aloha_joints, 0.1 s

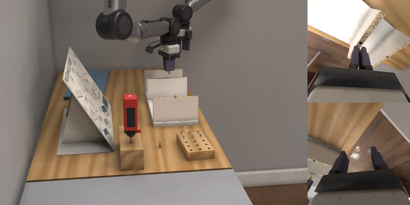R joints 1 54 -74 117 15 -64 72, 140 -251 939, 1 0 -100, 3 -100 0, 60. L joints -8 21 -86 107 -6 -85 -26, 7 16 935, 0 0 -100, 92 -40 0, 6. Torso joints 745. Base. Camera -1131 1452 1477, 61 -71 -36, -76 -65 -1
[-0.133, 0.363, -1.507, 1.861, -0.109, -1.490, -0.459, 0.07, 0.017, 0.943, -1.293, 2.036, 0.262, -1.123, 1.259, 0.64, 0.745, 0.000, 0.000, 0.000]

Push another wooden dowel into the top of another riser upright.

[-0.130, 0.366, -1.505, 1.856, -0.107, -1.481, -0.460, 0.00, 0.017, 0.943, -1.293, 2.036, 0.261, -1.123, 1.259, 0.64, 0.745, 0.000, 0.000, 0.000]
